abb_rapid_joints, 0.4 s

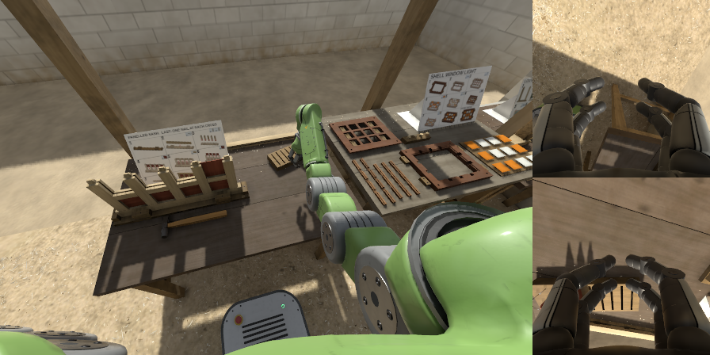R joints 12 43 7 56 130 134 12, 640 -311 883, 1 0 -100, -28 96 0, 12, tips 18 -14 147, 18 14 147, -18 13 147, -18 -14 147. L joints 72 43 16 46 140 119 -92, 276 788 904, 5 14 -99, 94 34 10, 42, tips 18 29 146, 18 -30 147, -18 -29 147, -18 29 147. Torso joints 701. Base. Head -14 53. Camera 103 -15 1540, 59 -15 -79, -24 -97 0
T_ROB_R: MoveAbsJ [11.6,43.1,7.1,55.9,130.3,134.0,12.2], vmax, fine, tool0;
T_ROB_R: g_MoveTo 11.9;
T_ROB_R: Set_thumb [18.4,-14.2,146.6];
T_ROB_R: Set_index [18.4,13.7,146.8];
T_ROB_R: Set_middle [-18.4,13.4,146.7];
T_ROB_R: Set_ring [-18.4,-13.6,146.7];
T_ROB_L: MoveAbsJ [71.7,43.3,15.9,45.7,140.0,118.7,-91.5], vmax, fine, tool0;
T_ROB_L: g_MoveTo 42.2;
T_ROB_L: Set_thumb [18.4,28.7,146.4];
T_ROB_L: Set_index [18.4,-29.5,147.1];
T_ROB_L: Set_middle [-18.4,-28.9,146.5];
T_ROB_L: Set_ring [-18.4,29.0,146.5];
Set_torso [700.8];
Set_base [0.0,0.0,0.0];
Set_head [-14.1,52.6];

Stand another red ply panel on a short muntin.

T_ROB_R: MoveAbsJ [11.7,43.8,6.5,55.2,130.9,133.3,12.6], vmax, fine, tool0;
T_ROB_R: g_MoveTo 12.3;
T_ROB_R: Set_thumb [18.4,-14.3,146.7];
T_ROB_R: Set_index [18.4,14.1,146.9];
T_ROB_R: Set_middle [-18.4,13.8,146.8];
T_ROB_R: Set_ring [-18.4,-13.9,146.8];
T_ROB_L: MoveAbsJ [71.4,43.2,16.1,45.9,139.7,118.9,-91.4], vmax, fine, tool0;
T_ROB_L: g_MoveTo 42.5;
T_ROB_L: Set_thumb [18.4,29.1,146.3];
T_ROB_L: Set_index [18.4,-29.6,147.0];
T_ROB_L: Set_middle [-18.4,-29.7,146.5];
T_ROB_L: Set_ring [-18.4,29.1,146.5];
Set_base [54.5,-23.8,0.1];
